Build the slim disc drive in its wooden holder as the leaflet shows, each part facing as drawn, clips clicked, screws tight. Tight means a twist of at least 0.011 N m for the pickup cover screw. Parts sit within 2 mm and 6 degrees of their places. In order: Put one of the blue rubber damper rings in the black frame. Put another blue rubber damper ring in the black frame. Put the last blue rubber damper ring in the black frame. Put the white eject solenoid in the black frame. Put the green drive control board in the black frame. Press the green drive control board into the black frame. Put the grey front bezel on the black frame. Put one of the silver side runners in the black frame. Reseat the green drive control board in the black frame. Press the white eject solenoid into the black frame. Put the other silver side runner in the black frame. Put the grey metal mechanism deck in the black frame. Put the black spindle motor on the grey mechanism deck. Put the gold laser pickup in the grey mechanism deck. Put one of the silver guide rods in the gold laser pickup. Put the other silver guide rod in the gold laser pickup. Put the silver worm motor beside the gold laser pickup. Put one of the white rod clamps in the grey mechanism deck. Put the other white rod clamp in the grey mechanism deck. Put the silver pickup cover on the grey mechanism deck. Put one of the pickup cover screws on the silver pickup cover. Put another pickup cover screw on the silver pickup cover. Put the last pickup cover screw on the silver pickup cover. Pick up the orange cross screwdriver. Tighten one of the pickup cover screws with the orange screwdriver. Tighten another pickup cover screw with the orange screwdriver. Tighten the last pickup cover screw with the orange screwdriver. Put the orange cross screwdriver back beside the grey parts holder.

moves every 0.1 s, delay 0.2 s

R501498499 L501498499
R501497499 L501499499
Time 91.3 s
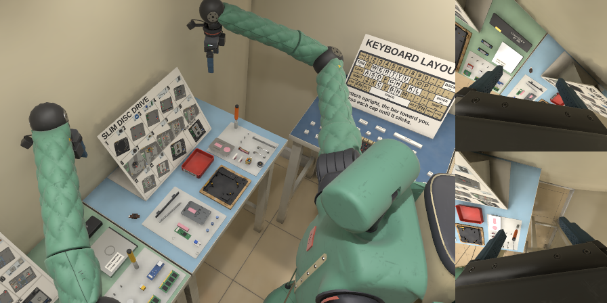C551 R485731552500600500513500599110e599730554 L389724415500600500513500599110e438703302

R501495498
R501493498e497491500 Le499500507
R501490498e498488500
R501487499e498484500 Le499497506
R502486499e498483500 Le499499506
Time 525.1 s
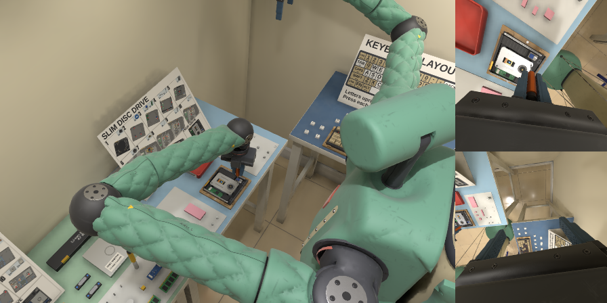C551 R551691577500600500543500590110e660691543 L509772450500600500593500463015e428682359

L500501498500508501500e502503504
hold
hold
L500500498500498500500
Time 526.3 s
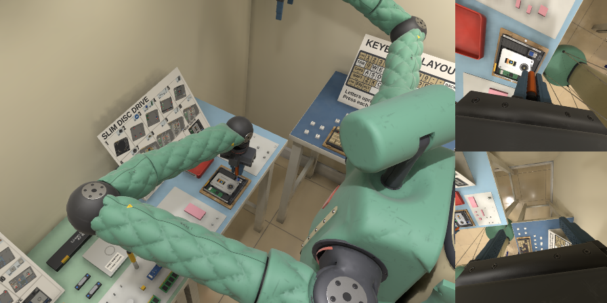C551 R551691577500600500543500590110e659691543 L507770448500600500595500468015e427680355

L490499482500481500500
L492498486500481500500
L495498490500479500500
L498499494500467500500
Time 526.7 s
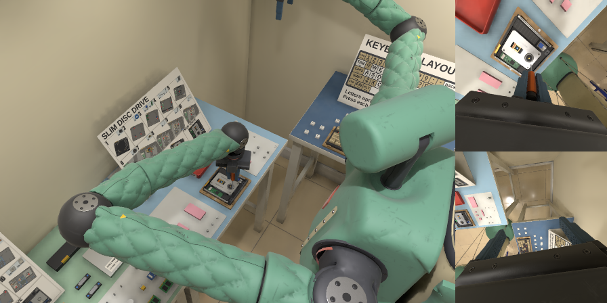C551 R551691577500600500543500590110e659691543 L503769441500600500600500496015e425680347

L499499497500454500500e500505501
L500499499500449500500e500505502
L500498499500447500500e500506502
L500499498500446500500e500510501
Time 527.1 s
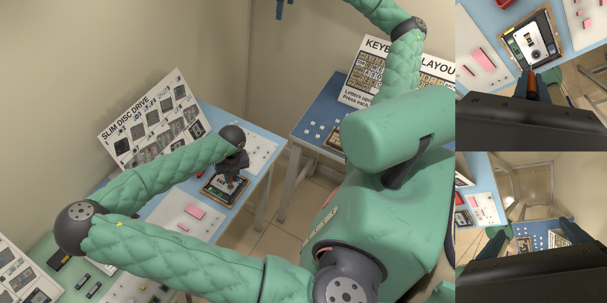C551 R551691577500600500543500590110e660691543 L502769440500600500588500547015e424681346

L500498498500445500500e500508501
L501500498500447500500e500508502
L501499499501447500500
L501499499501447500500
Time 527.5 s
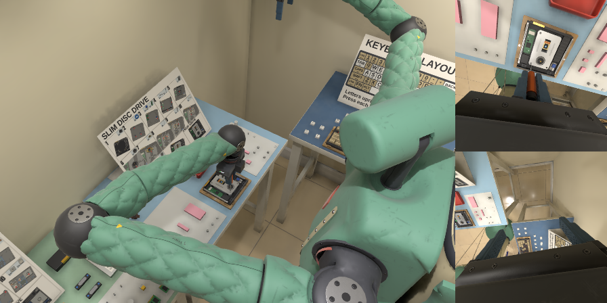C551 R551691577500600500543500590110e659691543 L502769439500600500530500595015e424684345

L500499499500446500500
L500498499500446500500
L500499499500447500500e501507503
L501499498500446500500e501507503
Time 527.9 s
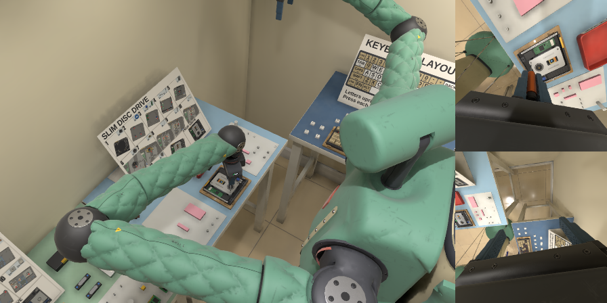C551 R551691577500600500543500590110e659691543 L502769439500600500455500589015e423687344

L501499498500446500500e501507503
L501498498500447500500
L501499498500446500500
L501499499500446500500
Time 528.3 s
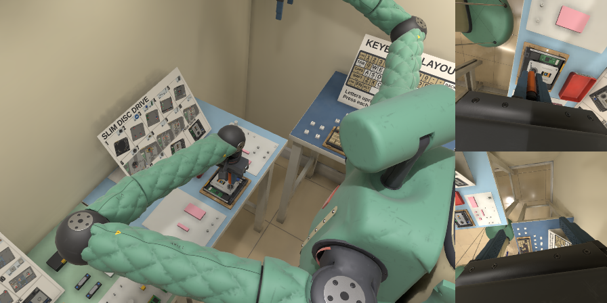C551 R551691577500600500543500590110e660691543 L502769439500600500405500533015e423689344

L500499500500447501500
L500499500500446501500e501508504
L501499499500446500500e501508503
L501498498500446500500e501510502
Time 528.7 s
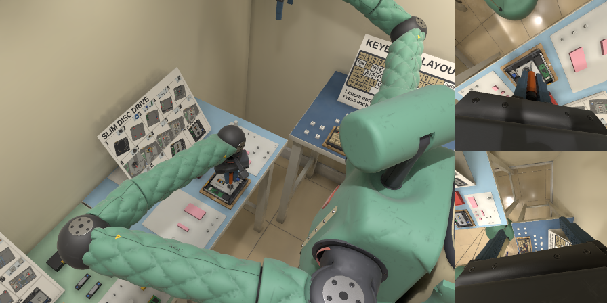C551 R551691577500600500543500590110e659691543 L502770439500600500410500457015e423693343

L500498498500447500500e501512501
L500498499500446500500e501512501
L500500498500446500500e501512501
L500500498500445500500e501512501
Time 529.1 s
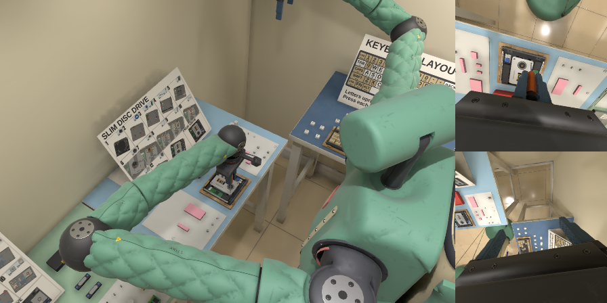C551 R551691577500600500543500590110e660691543 L502769439500600500465500406015e423696343

L500499499500449500500e501512501
L501499499500463500500e501509502
L501500499500477500500
L501501498500490500500
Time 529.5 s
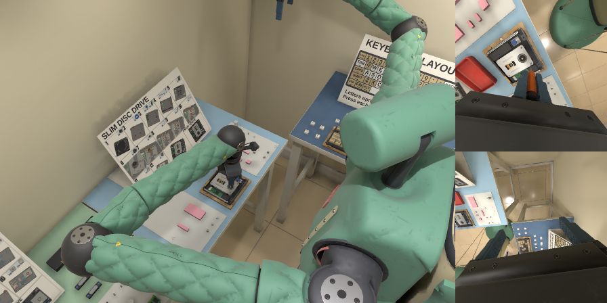C551 R551691577500600500543500590110e660691543 L502770439500600500539500408015e423700342

L501502498
hold
hold
L500498499
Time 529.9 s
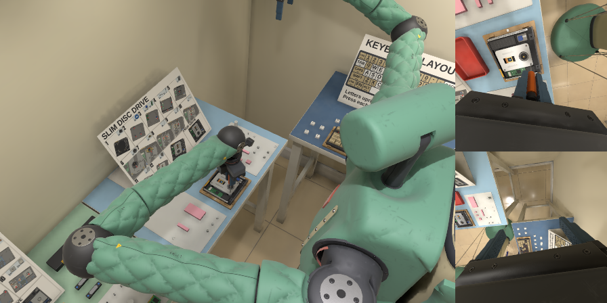C551 R551691577500600500543500590110e660691543 L502771439500600500551500414015e423701342

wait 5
L501498498
hold
hold
hold
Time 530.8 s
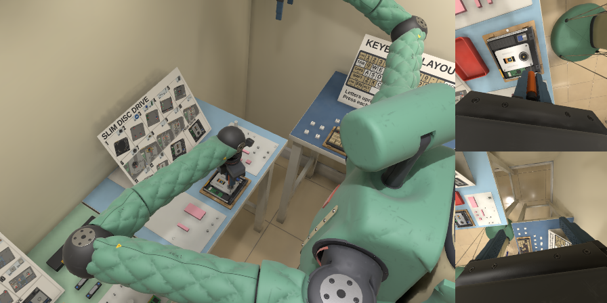C551 R551691577500600500543500590110e660691543 L502771439500600500551500414015e423701342

L500500500500494500500
L500501500500490500500
L500501499
L500501498
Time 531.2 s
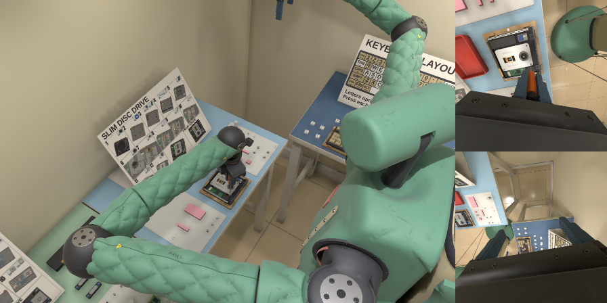C551 R551691577500600500543500590110e660691543 L502771439501600500557499418015e423702342

hold
hold
hold
L501498499
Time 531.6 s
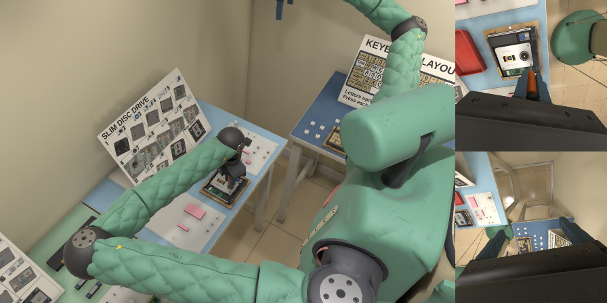C551 R551691577500600500543500590110e660691543 L502772439501600500558499418015e423703342

L501499500
L501500500
L501501499
L501501499501505500500
L501502499501512500500
L500502499500522500500
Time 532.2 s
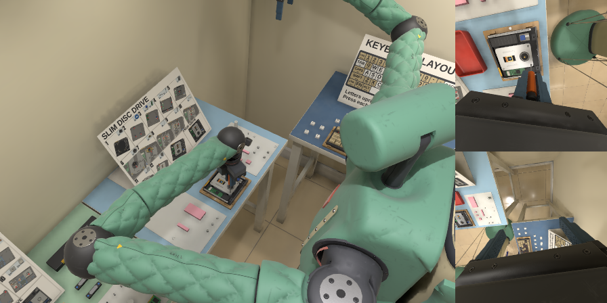C551 R551691577500600500543500590110e660691543 L502772439500600500558500418015e423703342

L500502499500531500500e501495505
L500502499500541500500e500492504
L500502499501549500500e501491505
L500502499501553500500
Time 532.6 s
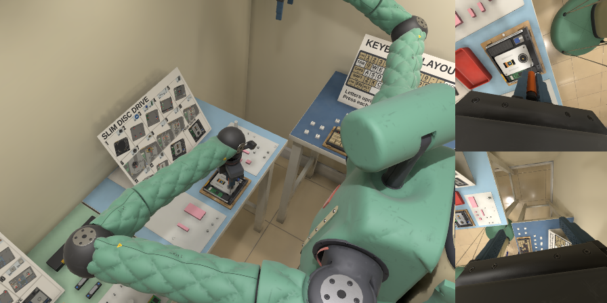C551 R551691577500600500543500590110e660691543 L502772439501600499526499403015e423700343

L500502499501553501500
L500502500501555501500
L499502500501553501500e501491506
L500502499501553500500e502491505
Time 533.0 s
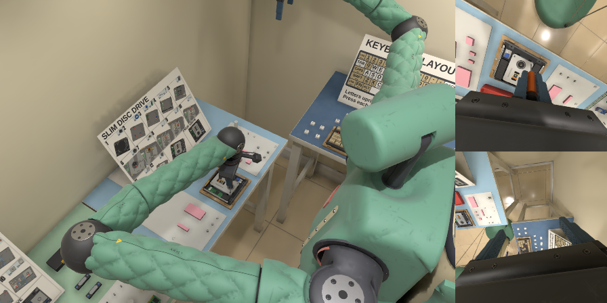C551 R551691577500600500543500590110e660691543 L502772439501600499452500412015e423696344

L500502499501553500500
L500502499501554501500
L501502497500553500500
L501498498500554500500
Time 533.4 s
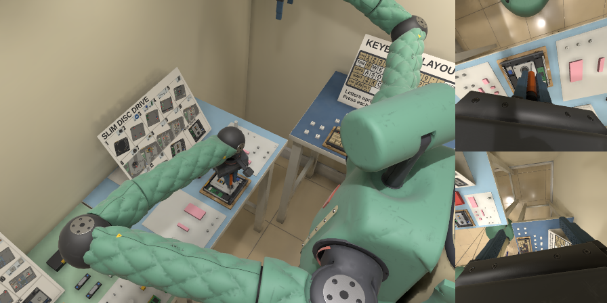C551 R551691577500600500543500590110e660691543 L502772440500600500405500470015e423692344

L501498498499554500500e501492505
L501498498499553500500e502490507
L501498497499553500500e502492506
L500498497500552500500e501494503
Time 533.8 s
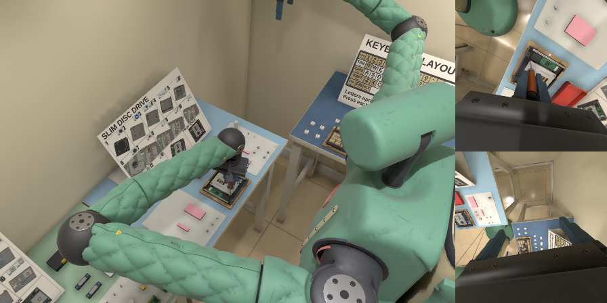C551 R551691577500600500543500590110e660691543 L502773440500600500411500546015e424688345

L500498497500552500500e502494505
L500499498499553501500
L500499498499554501500
L499499498499552501500
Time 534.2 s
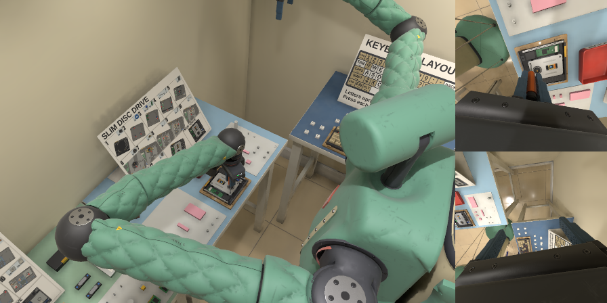C551 R551691577500600500543500590110e660691543 L502772440501600501468499595015e424685345

L499499498499554501500
L499499498499553501500e503492508
L499499498499553502500e503491509
L499499498500553502500e503493508
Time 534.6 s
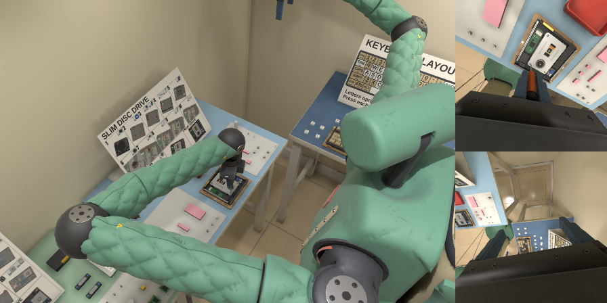C551 R551691577500600500543500590110e660691543 L502773440501600501543499590015e424683346

L499499498500553502500e502494507
L499499498500553501500e503495507
L499499499500553501500
L499499499500554502500
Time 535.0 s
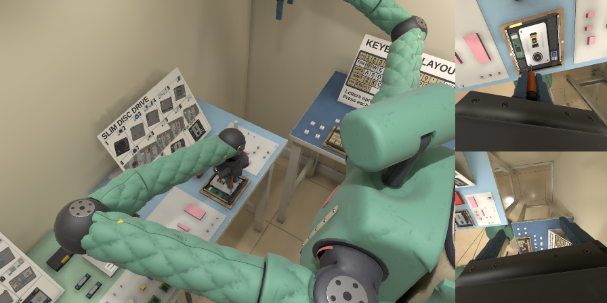C551 R551691577500600500543500590110e660691543 L503773440501600501594499535015e425680347

L499499499500551502500
L499499499500540501500
L499499499500525501500
L499499499500513501500
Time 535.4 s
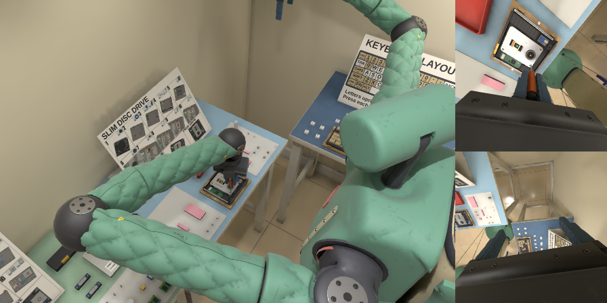C551 R551691577500600500543500590110e660691543 L503773440501600500593499463015e425678347

hold
hold
hold
L500497499
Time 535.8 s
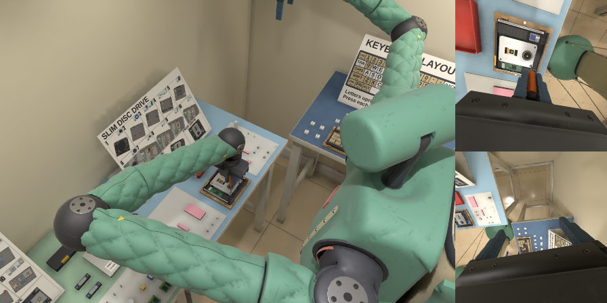C551 R551691577500600500543500590110e660691543 L503773440502600500585499448015e425678347

L500495499500499502500
L500493498500494502500e502494505
L499493498500488501500e502495504
L500495498500484500500
L500497497500479500500
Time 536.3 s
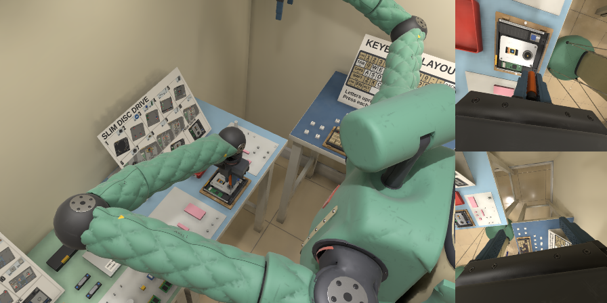C551 R551691577500600500543500590110e660691543 L502771440500600500587500450015e425677348

L500499497500466500500
L500499498500453500500
L500499499500446500500e500507502
L501498499500445500500e500505502
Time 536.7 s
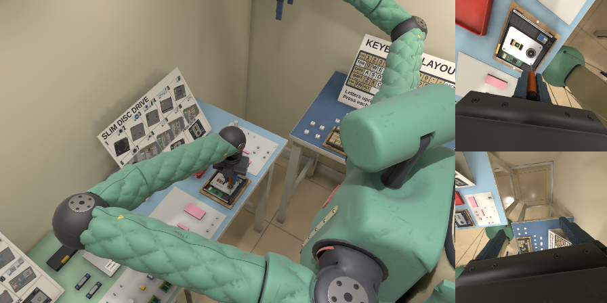C551 R551691577500600500543500590110e660691543 L502771439500600500600500490015e425677347

L501498499500445500500e500506502
L501498499501445500500e500507502
L500498499501445500500e499508500
L500498498500446500500e500508502
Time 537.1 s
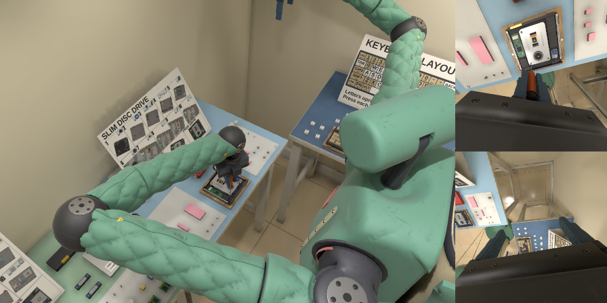C551 R551691577500600500543500590110e660691543 L502770439500600500576500565015e425679346

L500499498500445500500e500509502
L501499499500446500500e500508502
L501500499500445500500e500509502
L501499499500445500500e500509502
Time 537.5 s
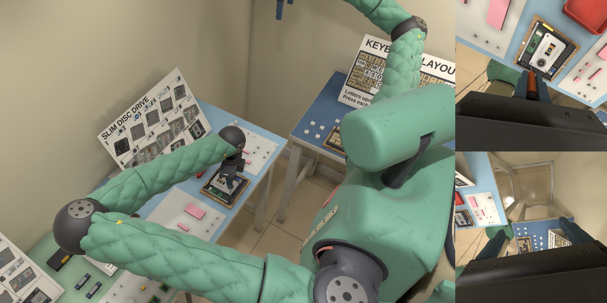C551 R551691577500600500543500590110e660691543 L502770439500600500508500600015e424681346

L501498499500445500500e500508502
L501499498500444500500
L500498498500445501500
L500499499500445501500
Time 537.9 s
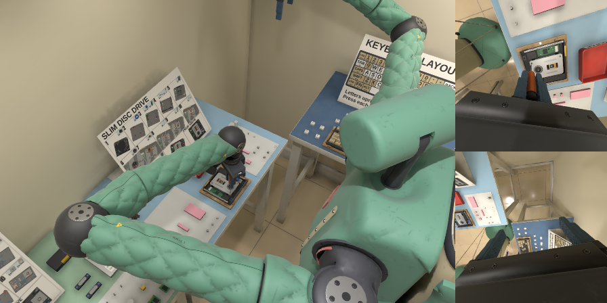C551 R551691577500600500543500590110e659691543 L502770439500600500434501575015e424684345

L501499499501445500500e500509501
L500499499501445500500e500508501
L500498499500445500500e501508502
L501499499500446500500e501509504
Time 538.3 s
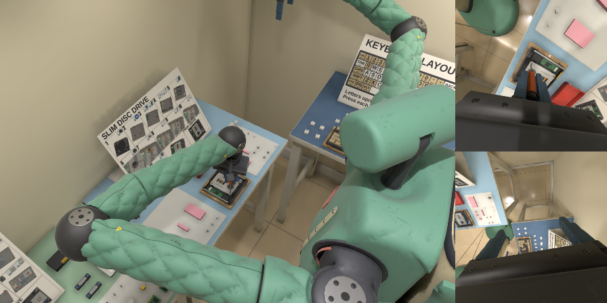C551 R551691577500600500543500590110e660691543 L502771439500600500400500505015e424686344

L501500499500445500500e500513502
L500497499500447500500e500508502
L500502498500461500500
L500500499500478500500
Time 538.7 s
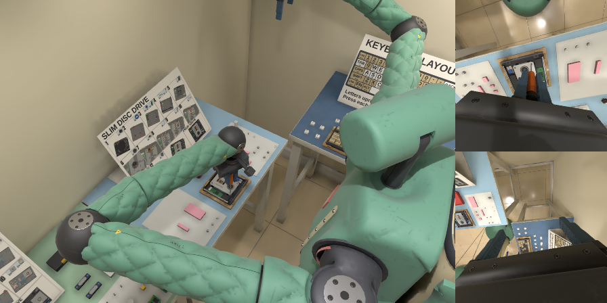C551 R551690577500600500543500590110e660691543 L502770439500600500426500433015e423690344

L500499499500490500500
L501500499
L501500499
L501500499500500500500
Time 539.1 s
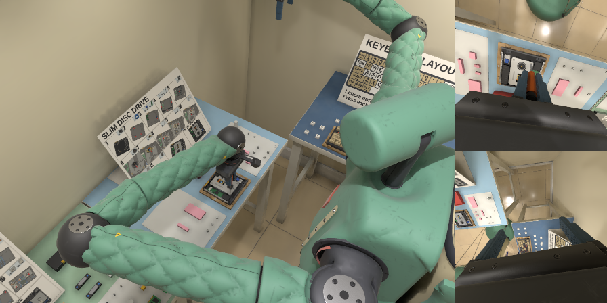C551 R551691577500600500543500590110e660691543 L502771439500600500449500414015e423691344

hold
hold
L500498498
L500498497
hold
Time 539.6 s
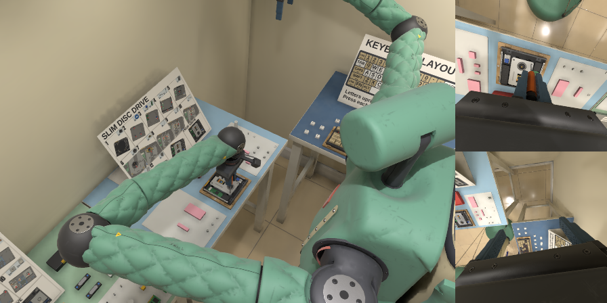C551 R551691577500600500543500590110e660691543 L502771439500600500449500414015e423691344

L501500498
L501501499
L501502499
hold
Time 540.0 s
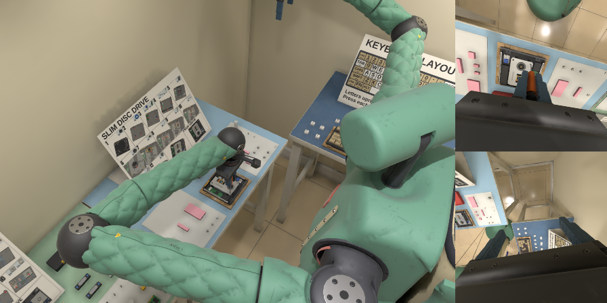C551 R551691577500600500543500590110e660691543 L502772439500600500449500414015e423691344

hold
L500499498
L500497499
hold
hold
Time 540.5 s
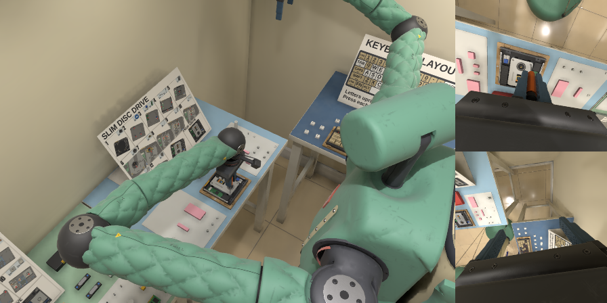C551 R551691577500600500543500590110e660691543 L502772439500600500449500414015e423691343

L501500499
L501501499
L501501499500505500500
L500501499500512500500
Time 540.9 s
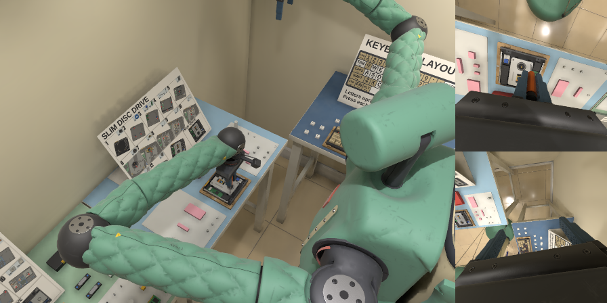C551 R551691577500600500543500590110e660691543 L502772439500600500449500414015e423692344

L500501499500522500500
L500501499500531500500
L501501499501540500500e501494504
L501501499501545500500
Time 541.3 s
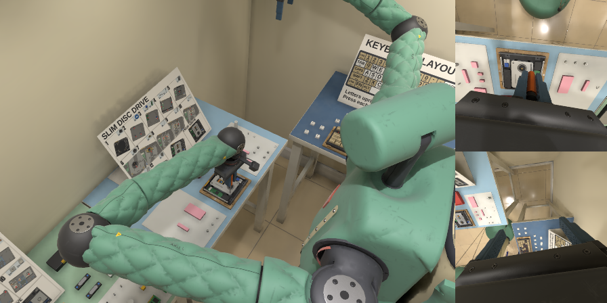C551 R551691577500600500543500590110e660691543 L502772439501600499426500432015e423691344

L501501499501549500500
L501501499501549500500
L501501499501549500500
L501501498501550500500e502495505
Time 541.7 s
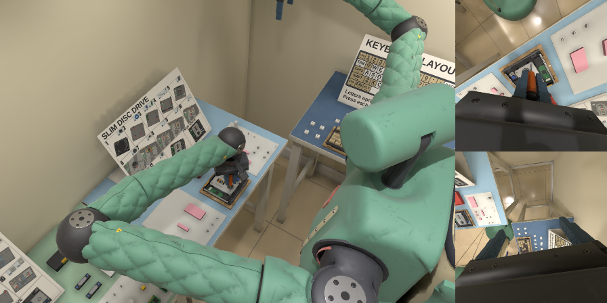C551 R551691577500600500543500590110e660691543 L502772439500600499400500492015e424687345

L501500498500550500500e502494505
L501500498500549500500e502495505
L501500499500549500500e502498505
L500500499500549499500e501496504
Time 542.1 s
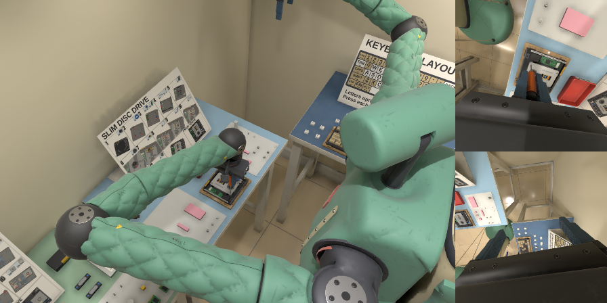C551 R551691577500600500543500590110e659692543 L502772439499600500420499560015e424684346

L500500498500549499500
L500500498500548500500
L501500498500548500500
L501500499499548500500
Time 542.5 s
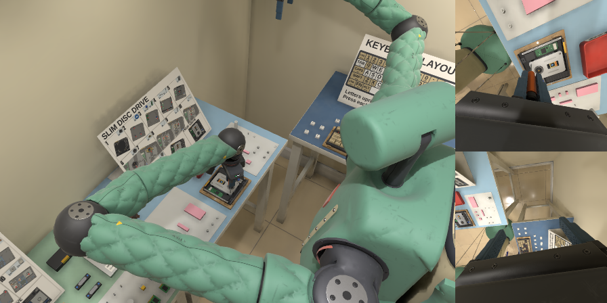C551 R551691577500600500543500590110e660691543 L502772439500600501479499598015e424681346

L500500499499549500500
L500499498500549500500e502496504
L500499498500548500500e502495504
L501500498500549500500e502496505
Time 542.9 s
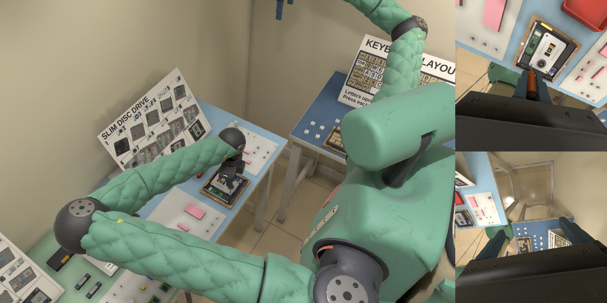C551 R551691577500600500543500590110e660691543 L502772439500600500547500588015e425680346

L501500498500549501500
L501500498500548501500
L501500499499548500500
L501500499499549500500e502498506
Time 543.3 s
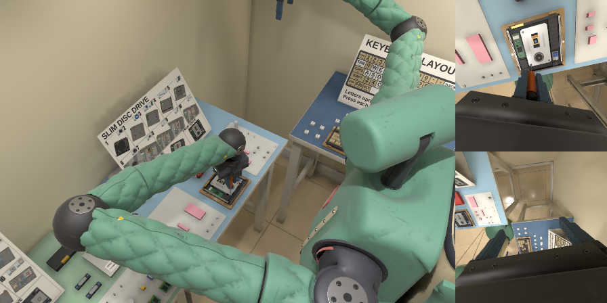C551 R551691577500600500543500590110e659691543 L502772439500600501593500536015e425677347

L501500498499550500500e502497506
L501500498500547500500e501498504
L500500498500538500500
L500500498499524500500
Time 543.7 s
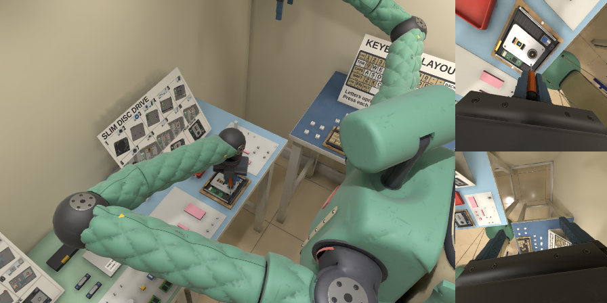C551 R551691577500600500543500590110e659691543 L502772439500600501594500467015e425675348

L500500498499512500500
hold
hold
L500496499
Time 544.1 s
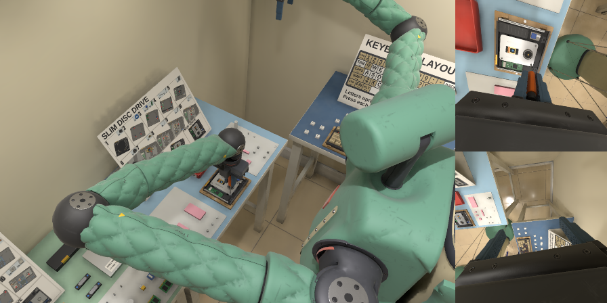C551 R551691577500600500543500590110e660691543 L502772439501600500584500446015e425675347

L500494499
L500494499500494501500
L501496499500486501500
L501497499500470500500
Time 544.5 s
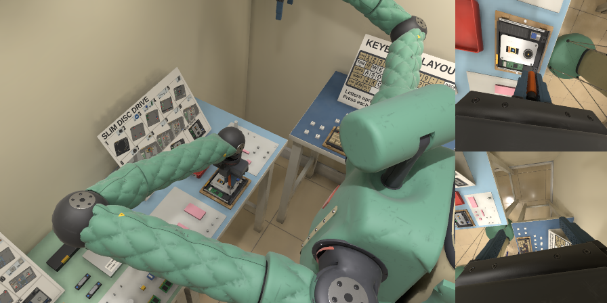C551 R551691577500600500543500590110e659691543 L502771439500600500586500449015e426674348

L501498499500456500500e500505503
L500499499501449500500e500505502
L501499499501448500500e500506502
L501499498500448500500e500507502
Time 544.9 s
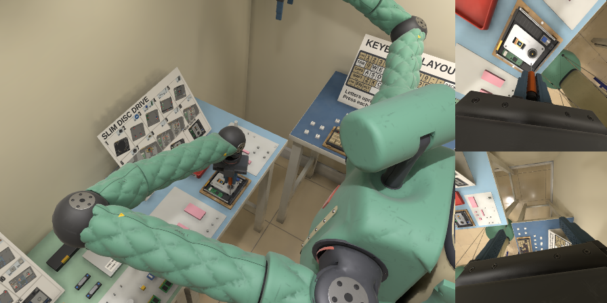C551 R551691577500600500543500590110e660691543 L502771439500600500600500502015e425675348

L500499498500448500500e500507502
L500499499500448500500e500507503
L501499499500449500500e499508502
L501499499500448500500e500508503
